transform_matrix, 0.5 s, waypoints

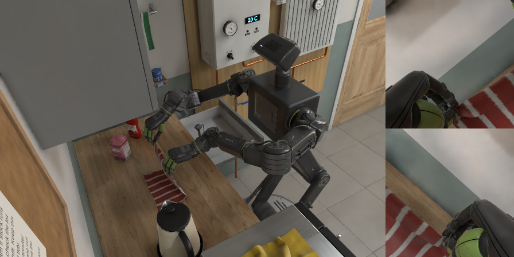R 587 -160 1122, 27 4 -96, 95 15 27, 0, tips 15 46 122, 19 58 126, 4 55 124, -13 51 121, -27 53 109. L 590 37 1122, 52 -7 -85, -85 11 -52, 0, tips 17 -46 121, 23 -59 125, 4 -54 124, -13 -52 122, -28 -54 109. Base. Camera 798 879 2002, -28 -73 -62, -90 43 -9
right matrix: -0.156 0.951 0.266 0.587 0.988 0.150 0.043 -0.160 0.001 0.270 -0.963 1.122; gripper: 0.000; thumb: 0.015 0.046 0.122; index: 0.019 0.058 0.126; middle: 0.004 0.055 0.124; ring: -0.013 0.051 0.121; little: -0.027 0.053 0.109
left matrix: -0.125 -0.847 0.517 0.590 -0.992 0.106 -0.067 0.037 0.002 -0.522 -0.853 1.122; gripper: 0.000; thumb: 0.017 -0.046 0.121; index: 0.023 -0.059 0.125; middle: 0.004 -0.054 0.124; ring: -0.013 -0.052 0.122; little: -0.028 -0.054 0.109
base: 0.000 0.000 0.000

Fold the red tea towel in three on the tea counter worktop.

right matrix: -0.158 0.975 0.154 0.620 0.987 0.156 0.027 -0.158 0.002 0.156 -0.988 1.078; thumb: 0.019 0.068 0.110; index: 0.019 0.040 0.118; middle: 0.005 0.049 0.121; ring: -0.013 0.052 0.121
left matrix: -0.126 -0.900 0.418 0.623 -0.992 0.115 -0.051 0.038 -0.002 -0.421 -0.907 1.077; thumb: 0.019 -0.067 0.110; index: 0.020 -0.042 0.119; middle: 0.004 -0.050 0.121
